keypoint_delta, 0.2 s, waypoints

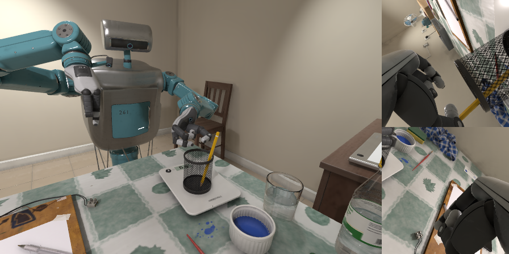R -240 143 449, 0 100 0, 54 0 -84, 0, tips 21 44 80, 17 47 124, 6 44 74. L 31 196 445, 59 26 -76, 79 1 62, 18, tips 17 -23 106, 17 -70 107, 6 -43 74. Camera 346, 1 32 95, 100 -3 0

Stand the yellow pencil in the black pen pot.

R500500500500499500500499499t500501500i499501501m500500500 L503450567504500503497500497t499501501i500500500m500499500
